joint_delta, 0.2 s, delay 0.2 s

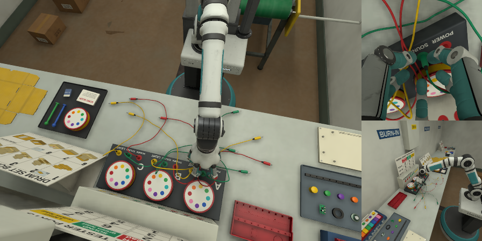R joints -10 26 89 2 48 -2, 685 132 90, 28 5 -96, 94 17 29, 40, tips 0 -26 147, 25 -8 146, 18 25 147, -15 21 147, -26 -9 147. Torso joints 496. Base. Camera 808 116 819, -37 -15 -92, -24 97 -6

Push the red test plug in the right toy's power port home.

R502447565501490497497t500499500i500500500m498496500r500500500l501500500 B500500500
